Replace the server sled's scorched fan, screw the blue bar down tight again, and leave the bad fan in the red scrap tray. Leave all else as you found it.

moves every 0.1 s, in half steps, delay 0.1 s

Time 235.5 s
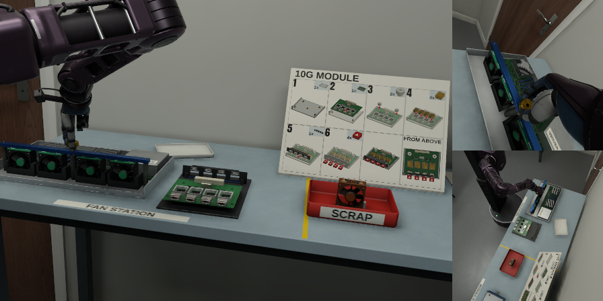C518 R413588517500600500471500596018t512524604i520553605m505557605r491536547l482535542e470511460

R501500503501620498500e444512554
R502500501500620500500e418476565
R503500499498622499500e396446566
R503500497499620497500e381438560
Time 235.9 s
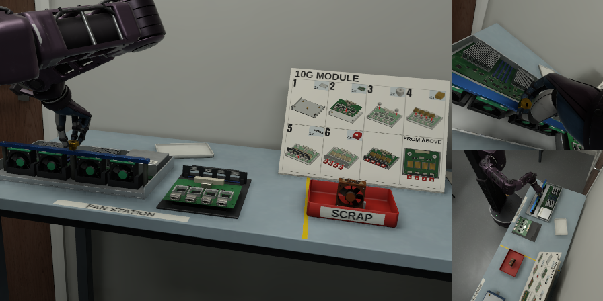C518 R414588518500600500552500585018t514524604i520553605m505556605r491536547l482535542e460515469

R502500496499604497500e388444544
R502498496501560498500t498516494e428460521
hold
Rt498514496i499494498m500492497
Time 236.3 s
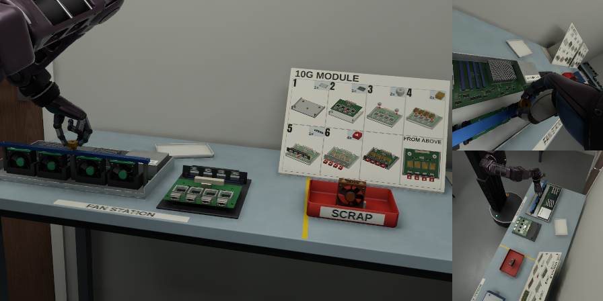C518 R415588517501600500590499543018t515524604i520553605m505556605r491536547l482535542e440504478

Rt498516495i499493498
Rt498517495
hold
R500500496t498516495i499494498
Rt499507498i499497499m500497499e496494500
Rt500499500i500501500m500501500
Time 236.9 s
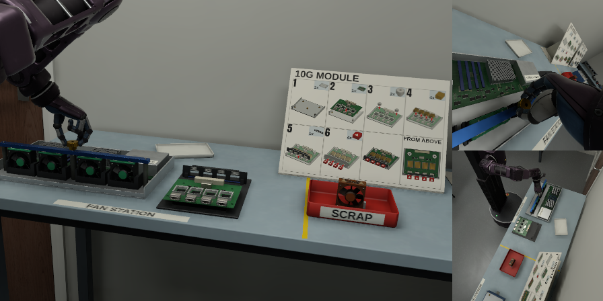C518 R415588517502600500591499542019t515523604i520553605m506556605r491536547l482535542e439503478

Rt500497500i500503500m500503500e494490499
Rt500496500i500505500m500504500
R497498497t498492500i500511500m500508500r500500501l500500502
Rt498492500i499510500m500506500r500498505l500499502
